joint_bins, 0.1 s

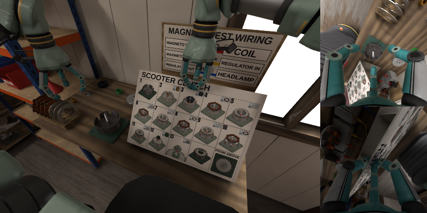R joints 118 -3 -95 64 -102 119 28, 493 78 264, -1 0 -100, -100 2 1, 3, tips 0 -15 148, 5 5 146, -5 5 146. L joints 145 80 -118 104 -136 149 23, 345 495 231, 0 0 -100, 51 86 0, 74, tips 0 45 146, 39 -23 147, -39 -22 147. Torso joints 305. Base. Head 23 42. Camera 100 35 507, 69 29 -67, 38 -92 0

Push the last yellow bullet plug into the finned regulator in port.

129 128 128 126 128 129 126 0 128 128 128 128 128 128 128 128 128 128 128 128 128 128 128 128 132 128 128 128 128 128 128 128 128 128 128 128 128 128 128 128
